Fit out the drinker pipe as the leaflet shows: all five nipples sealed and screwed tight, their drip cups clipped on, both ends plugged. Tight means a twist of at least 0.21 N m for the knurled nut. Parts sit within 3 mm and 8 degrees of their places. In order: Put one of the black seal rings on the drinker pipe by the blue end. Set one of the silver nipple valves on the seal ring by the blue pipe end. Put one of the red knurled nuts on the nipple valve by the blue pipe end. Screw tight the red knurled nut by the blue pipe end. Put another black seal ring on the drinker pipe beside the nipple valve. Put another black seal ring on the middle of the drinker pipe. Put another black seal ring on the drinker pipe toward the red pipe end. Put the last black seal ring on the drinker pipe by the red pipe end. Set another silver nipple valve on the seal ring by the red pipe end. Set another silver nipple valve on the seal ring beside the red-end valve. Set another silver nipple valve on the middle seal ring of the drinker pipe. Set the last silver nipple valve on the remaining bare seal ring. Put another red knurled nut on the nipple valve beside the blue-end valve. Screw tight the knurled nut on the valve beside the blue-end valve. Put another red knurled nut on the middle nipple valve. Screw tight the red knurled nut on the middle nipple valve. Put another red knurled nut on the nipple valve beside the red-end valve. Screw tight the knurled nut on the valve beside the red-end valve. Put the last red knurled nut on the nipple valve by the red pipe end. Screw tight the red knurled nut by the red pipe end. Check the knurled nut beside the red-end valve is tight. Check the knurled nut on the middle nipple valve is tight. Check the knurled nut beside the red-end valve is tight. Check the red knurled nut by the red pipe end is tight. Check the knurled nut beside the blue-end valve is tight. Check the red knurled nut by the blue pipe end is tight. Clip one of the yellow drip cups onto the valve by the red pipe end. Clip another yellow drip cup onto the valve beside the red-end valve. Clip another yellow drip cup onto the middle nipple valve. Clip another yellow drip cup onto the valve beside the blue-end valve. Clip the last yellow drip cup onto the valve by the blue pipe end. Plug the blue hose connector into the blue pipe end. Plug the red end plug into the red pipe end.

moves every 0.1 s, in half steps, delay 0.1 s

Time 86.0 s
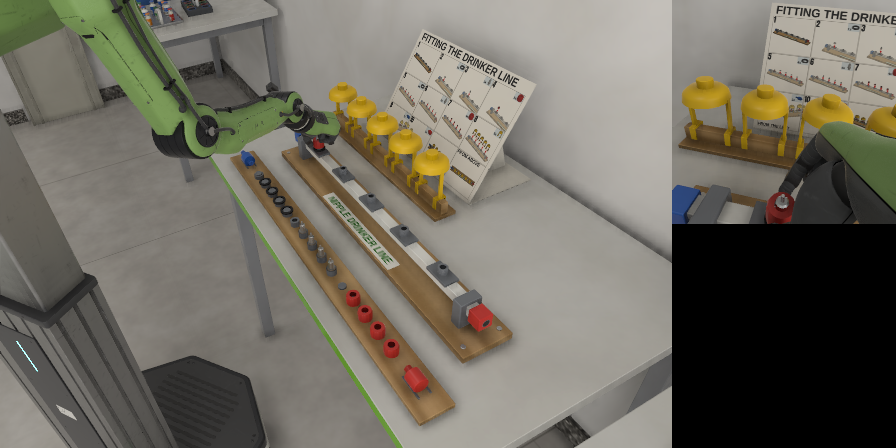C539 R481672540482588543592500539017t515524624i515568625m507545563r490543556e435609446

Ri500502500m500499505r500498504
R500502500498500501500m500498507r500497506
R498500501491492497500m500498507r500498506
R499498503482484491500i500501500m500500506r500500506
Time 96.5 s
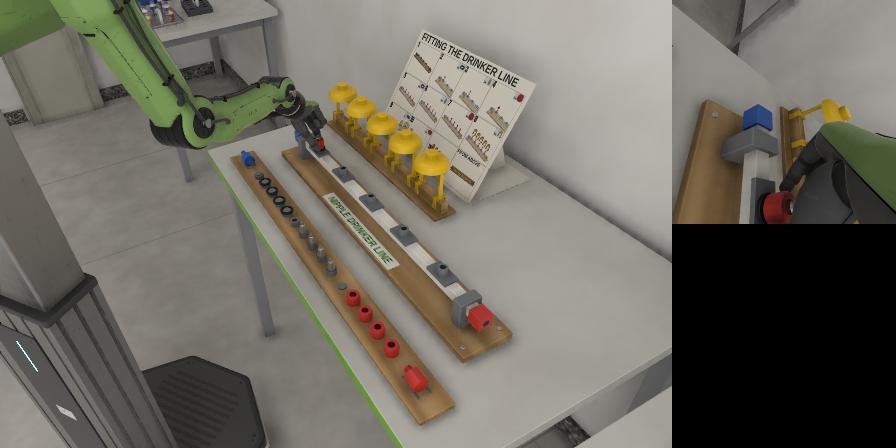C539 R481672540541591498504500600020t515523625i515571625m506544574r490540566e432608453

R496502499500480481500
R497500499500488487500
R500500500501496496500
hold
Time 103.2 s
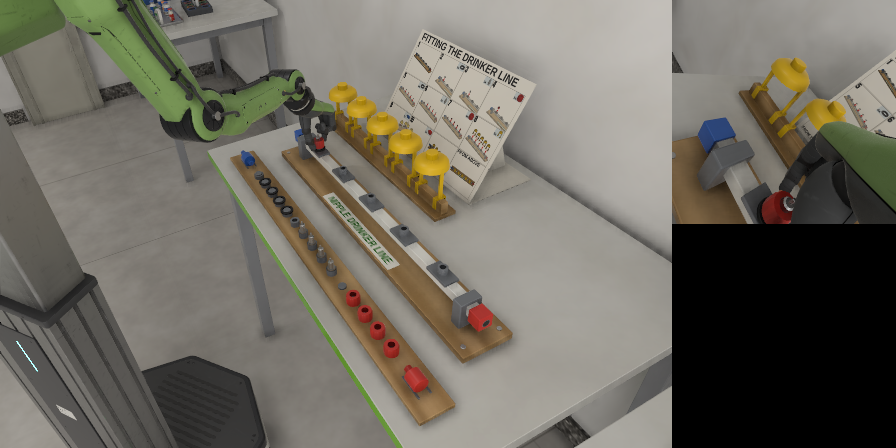C539 R481672540505600497552500586019t515523624i515570625m507543574r490540566e436606456

R494502502492470481500
R496502499494470481500
R496502499494470481500
R496500499494470479500
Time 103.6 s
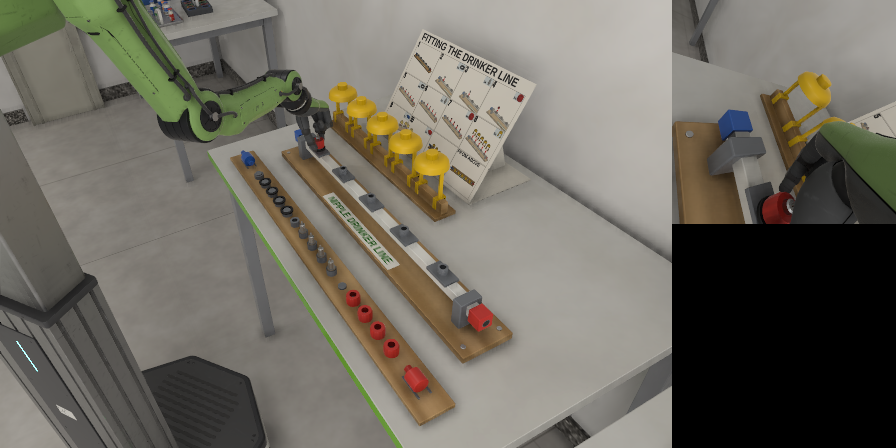C539 R481672540519598493532500595019t515523624i515570625m507543574r490540566e435607456

R496500499495470478500
R496502499497472478500
R495502497497472478500
R495502497499472475500
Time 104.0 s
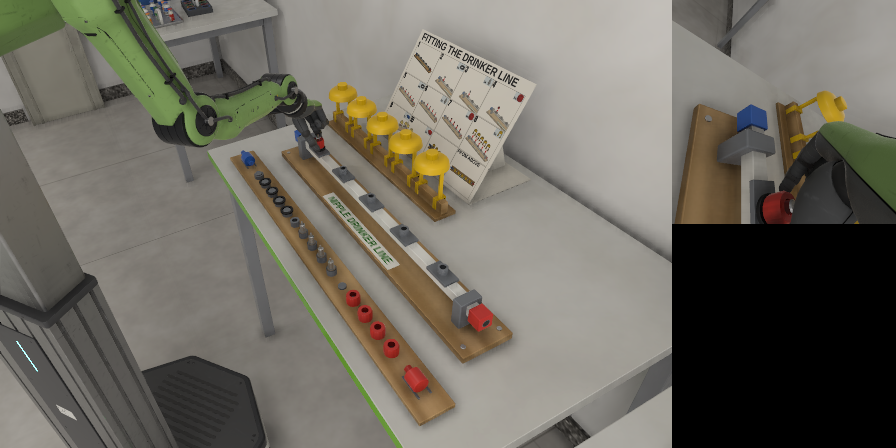C539 R481672540535594496512500599019t515523624i515570625m507543574r490540566e433608455

R495502497501474477500
R496502499502478479500
R497502499501484483500
hold
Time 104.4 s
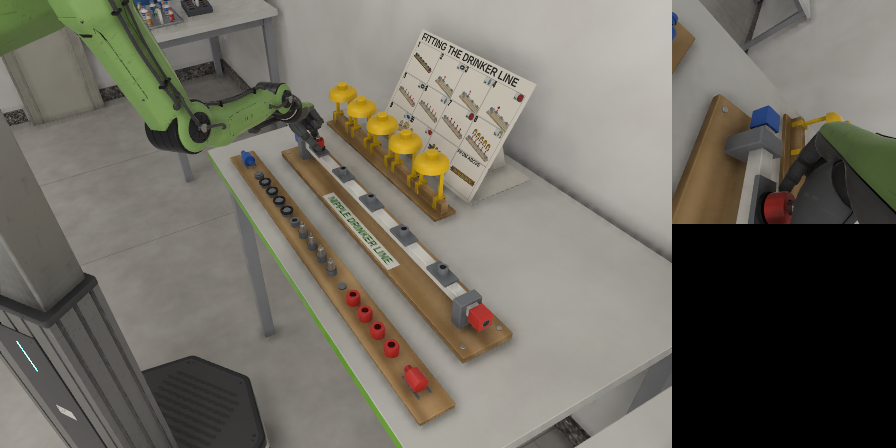C539 R481672540550586503493500600019t515523624i515570625m507543574r490540566e430609451

R500500500
hold
hold
Rt500505500i499496500
hold
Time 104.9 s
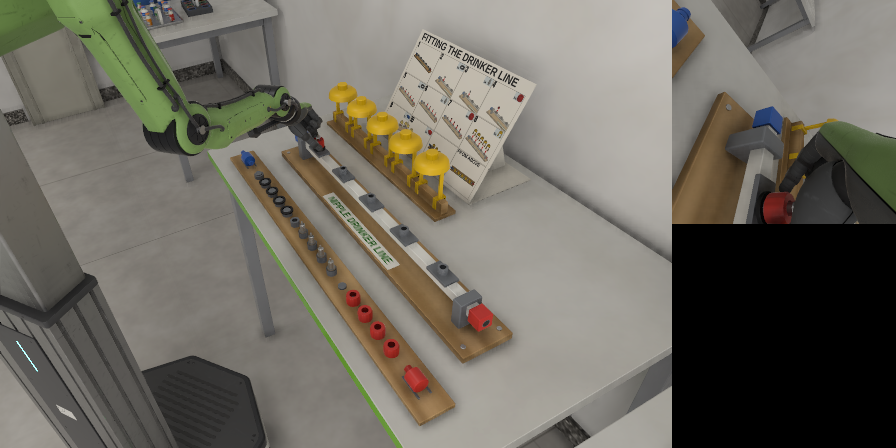C539 R481672540553584505490500599019t515523624i515570625m507543574r490540566e430609451

Ri500495500
Rt500504500i500495500
Rt500501500i500498500
Rt501506498i501494498m500500499r500500499
Rt501511497i502489497m500500497r500500497
Rt501514496i502486496
R500500500499504504500m500500497r500500497
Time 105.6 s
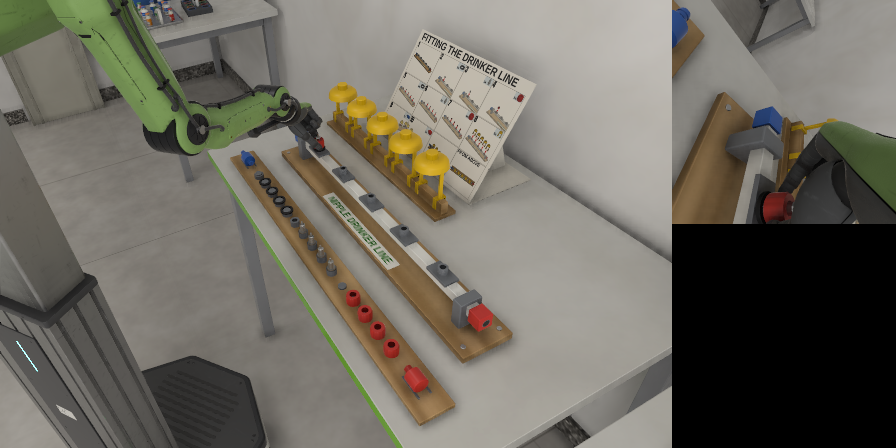C539 R481672540553584505490500599012t515528624i515566625m507544572r490540565e430609451

R500500500499510511500i502486496m500500497r500500497
R503498501498516515500t501513497m500500497
R503498501498520520500m500500497r500500497
R503498501500524521500
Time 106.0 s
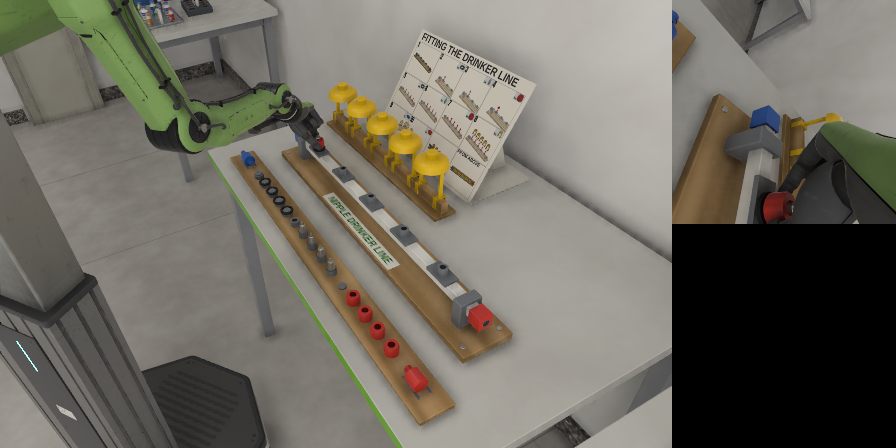C539 R481672540548588502496500600011t514528624i515565625m507544568r490540561e431609452

R503498501500524521500m500500497r500501497
R504498501502526520500
R504500501502526520500t503514496m500500497
R504500501504526520500i502487496m500501498r500501499
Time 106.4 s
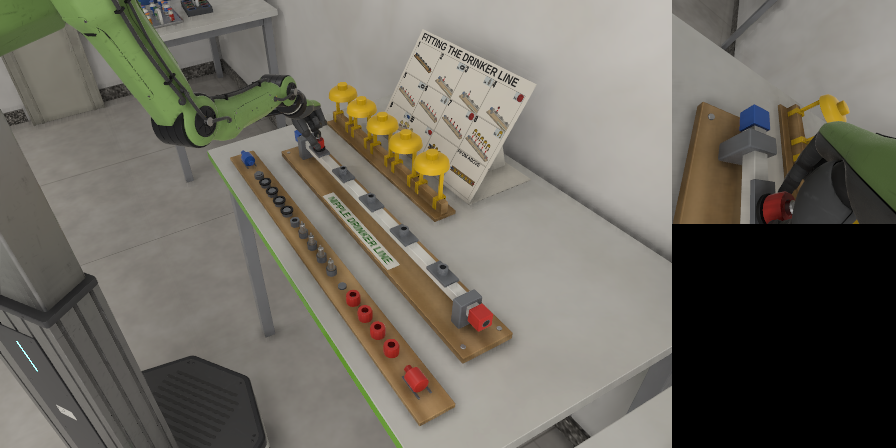C539 R481672540534594495513500599011t514528624i515565625m507544565r490541557e433608455

R504498501504526520500
R504498499505526517500
R504498499505526517500t504514496r499501499
R504498499507526517500
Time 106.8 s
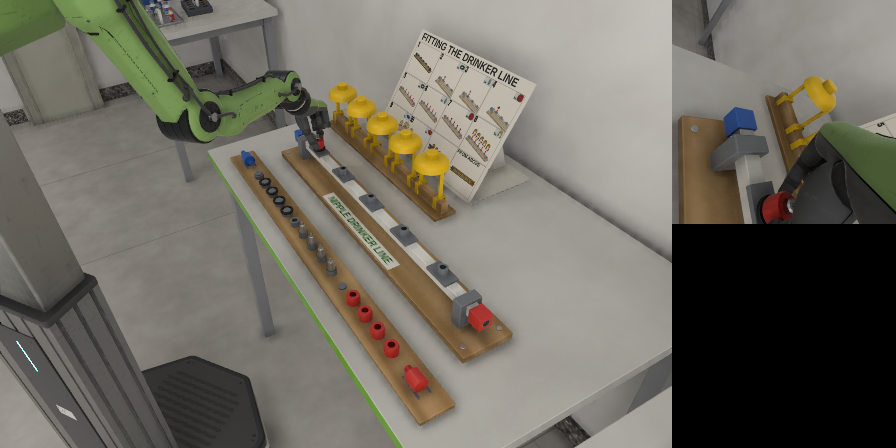C539 R481672540520598493531500595011t514528624i515564625m507545563r490542556e434607456

R504498499507528517500
R502498499509528516500
R502500499509528516500
R502498499509526516500
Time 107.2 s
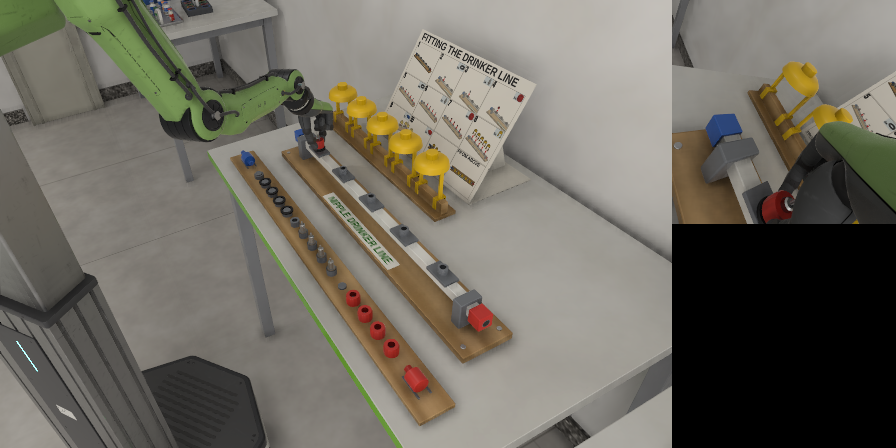C539 R481672540507600496549500587011t515528624i515565625m507545563r489543556e436606457

R504498499510526514500
R504500499510526514500
R503500497513526515500
R501500497513526515500
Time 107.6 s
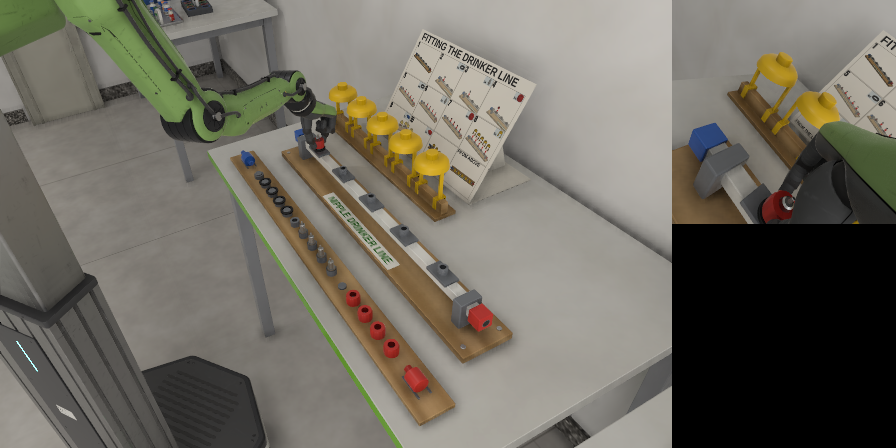C539 R481672540496600503564500577011t515528624i515564625m507545563r489543556e436607456

R501500497515526514500
R501500497515526514500
R501500497516526512500
R501500496518524511500
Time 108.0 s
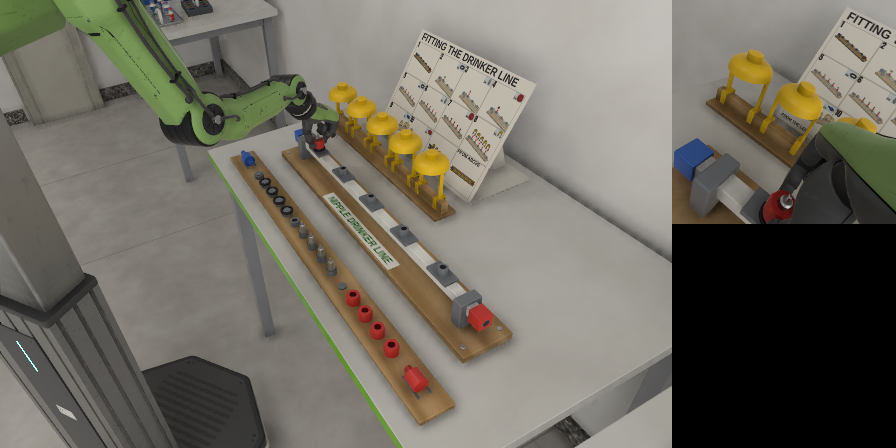C539 R481672540488598514577500563011t514528624i515565625m507545563r489543556e436607453

R501500496518524511500
R501500496519522513500
R501502496520522511500
R501502496520518511500
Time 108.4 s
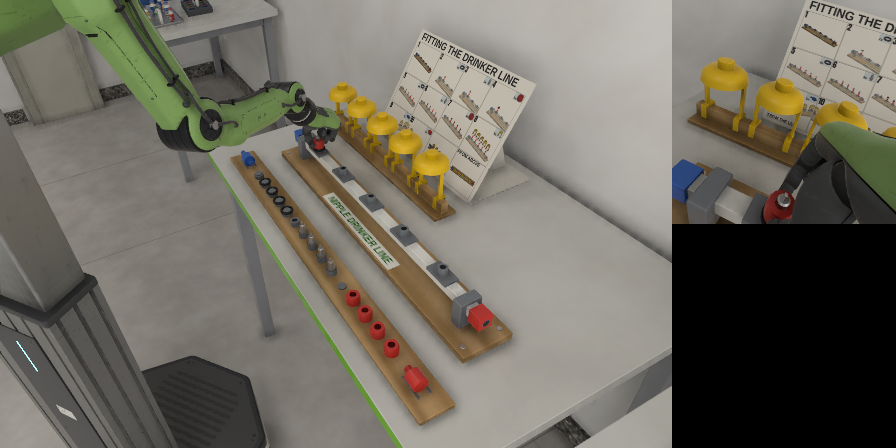C539 R481672540483594529587500549011t515529624i515565625m507545563r489543556e436608450

R501500497518516509500
R499500498513510507500
R500500500507504502500
hold
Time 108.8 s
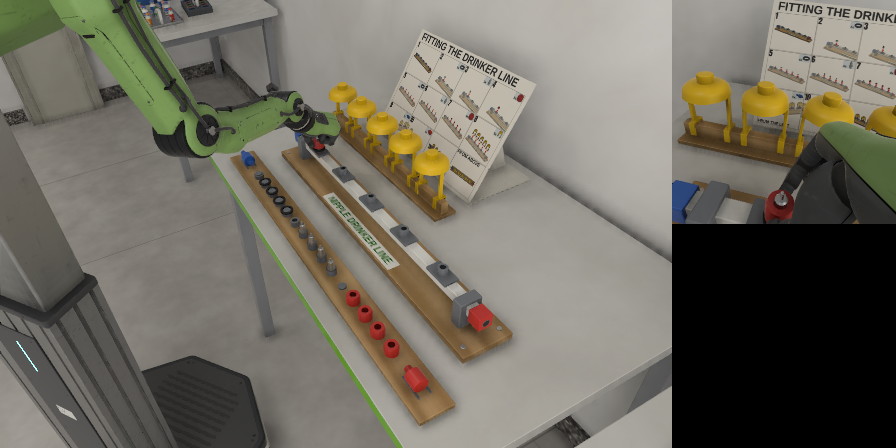C539 R481673540481589542592501539011t515529624i515565625m507545563r489543556e435609447

R500498500
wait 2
Rt502507499i501494499
Rt500501500i500501500
Rt500499500i500501500
Rt500498500i500502500
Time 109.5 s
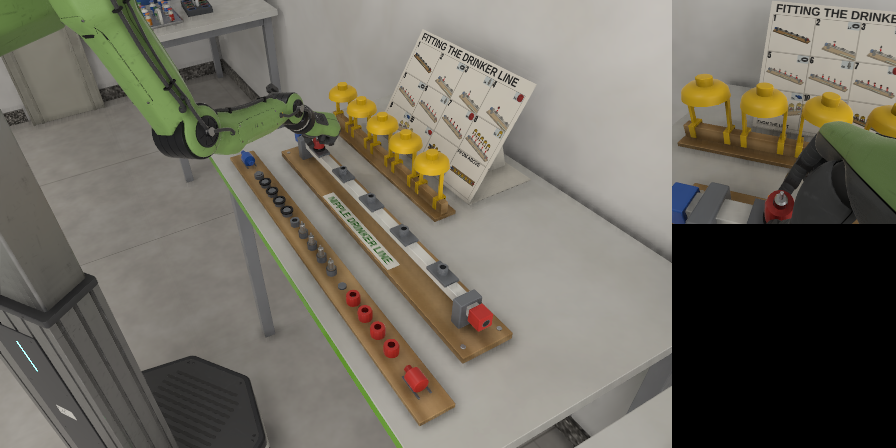C539 R481672540482588543592500539013t514527624i515566625m507545563r489543556e435609446

Rt500497500i500503500
hold
Rm500500501r500500501
Rt501498500i500501500m500499505r500499505
Ri500501500m499500506r501497506
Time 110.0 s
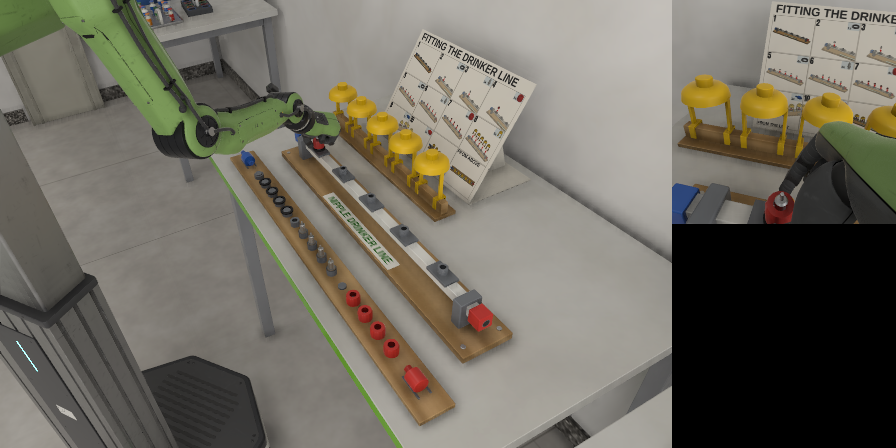C539 R481672540482588543592500539017t514524624i515569625m507545563r489543556e435609446

Ri500501500m499500506r501498507
R500500500495496497500i500501500m500500506r500499505
R499500503486490494500m500499504r500500504
R499498504480482489500m500500503
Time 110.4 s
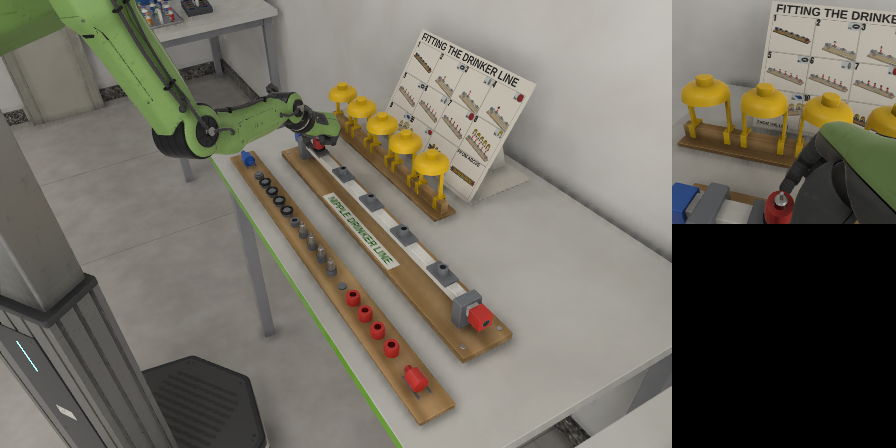C539 R481672539482589542592500540019t515523624i515571625m506544571r490540564e435609446

R498498507477478488500
R497500505477476486500
R499498504477474486500m500500501
R499500503479472486500
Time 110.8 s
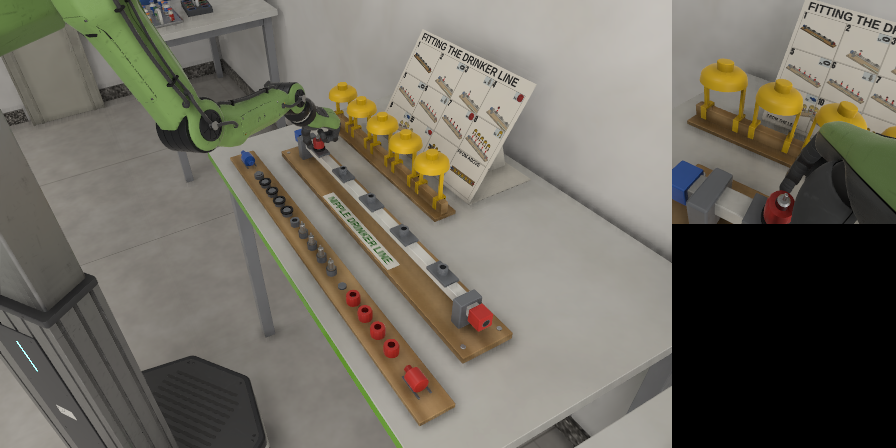C539 R481672540484595526585500553019t515523624i515571625m506544574r490540566e436608451

R497498505481472485500
R495498506483472486500
R497498503483470484500
R497500503485470484500
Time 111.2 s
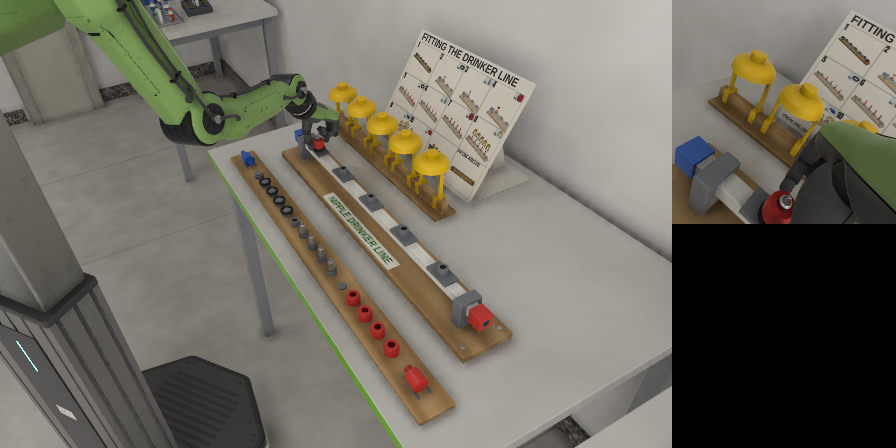C539 R481672540491599510573500569019t515523624i515571625m506543574r490540566e436607454

R497500503486470483500
R496500501489470485500
R496500501488470483500
R494500502490470482500
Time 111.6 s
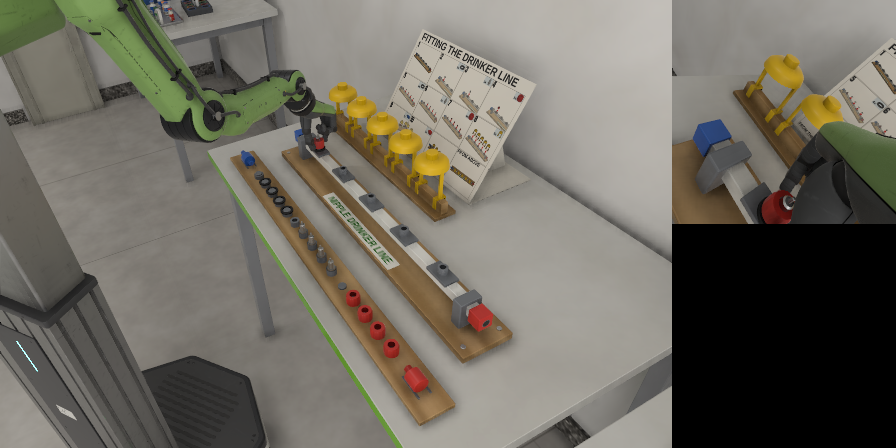C539 R481672540502600499556500583019t515523624i515571625m506543574r490540566e436606456

R494500502490470482500
R494500502492470481500
R496500501492470481500
R496502499494470481500
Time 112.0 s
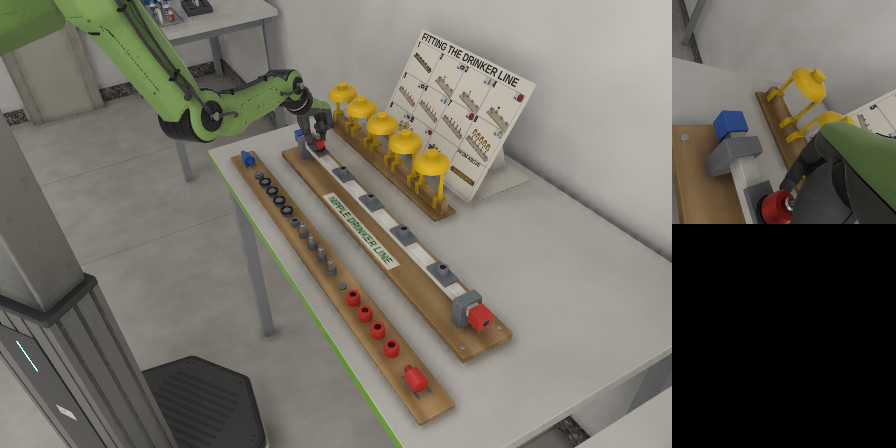C539 R481672540516599494537500593019t515523624i515571625m506543574r490540566e435607456

R496502499494470479500
R496502499495470478500
R496500499497472478500
R495502497499472477500
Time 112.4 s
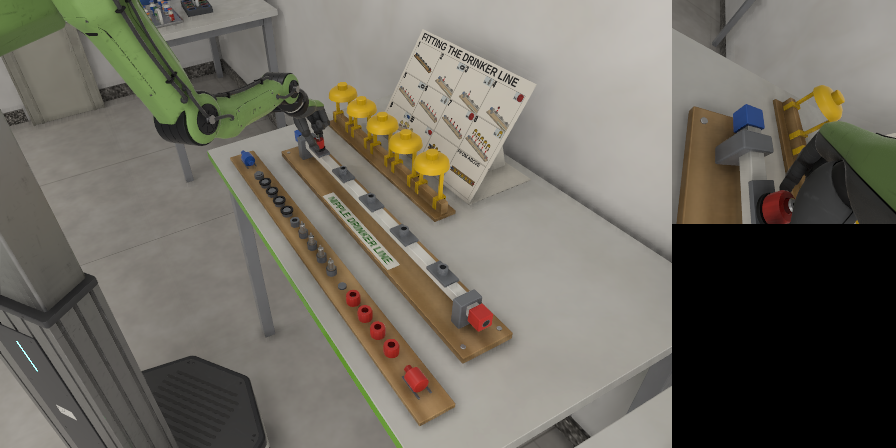C539 R481672540531595494516501599019t515523624i515571625m506543574r490540566e433607455

R495502497499472475500
R495502497499474477500
R495502497500478479500
R496502499502484485500
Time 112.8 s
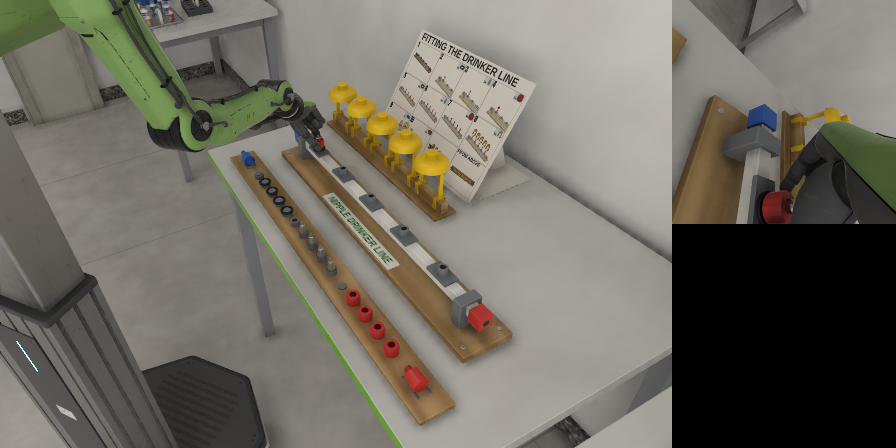C539 R481672540547588501497500600019t515523624i515571625m506543574r490540566e431609452

R498500501501492491500
hold
hold
Rt500504500i500496500
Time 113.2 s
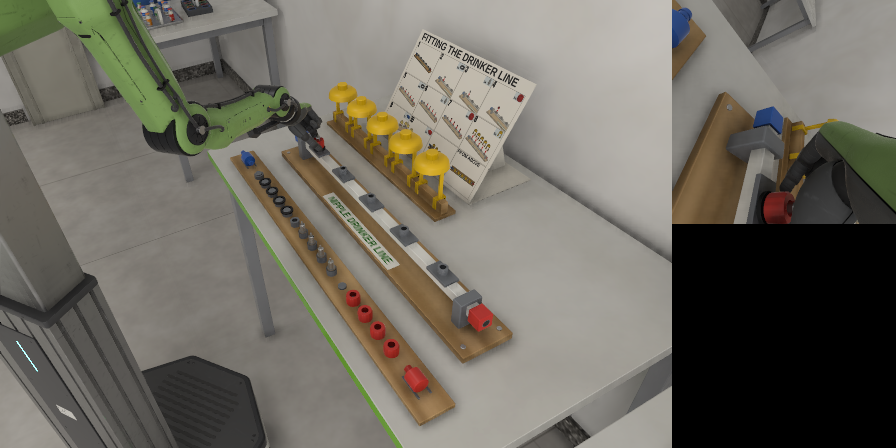C539 R481672540553584505490500599019t515523624i515571625m506543574r490540566e430609451

Ri500495500
Rt500504500i500495500
Rt500504500
R500500500501502502500i500500499
R503500501500506506500t500503499i500494498
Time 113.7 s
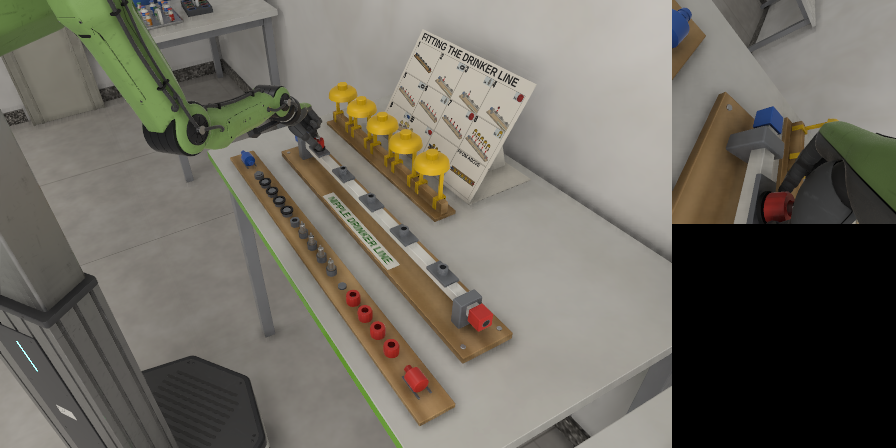C539 R481672540553584505490500599014t515527624i515568626m506543574r490540566e430609451

R503498501498514513500t501508498i502488497m500500497r500500497
R503498503500520519500t501513496i502484496
R503498503500522521500m500500497r500500497
R504498501500524521500m500500497r500500497
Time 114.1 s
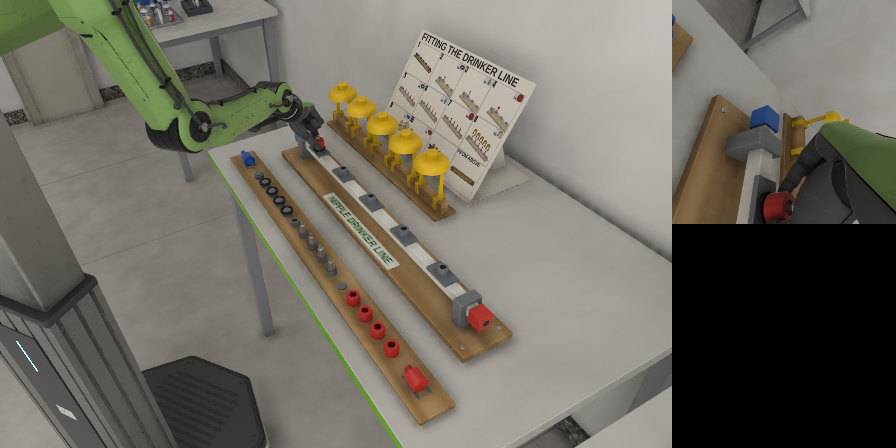C539 R481672540546589501498500600012t515528624i516566625m506544572r490540564e431609452

R504498501500524521500i502487497m500500497
R504498501502526520500t502513497m500500497r500500497
R503498501504526520500m500500497r500501497
R504498501504526520500
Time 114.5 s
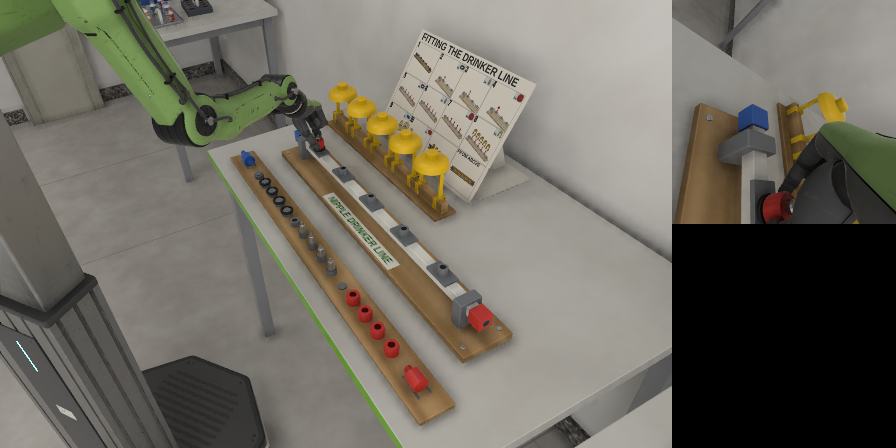C539 R481672540532595495515500599012t515528624i515565625m507544568r490540560e433608455

R504500501504526520500m500500497r500501498
R504500501505526517500
R504500499505526517500m500500497r500501498
R504500499507528517500
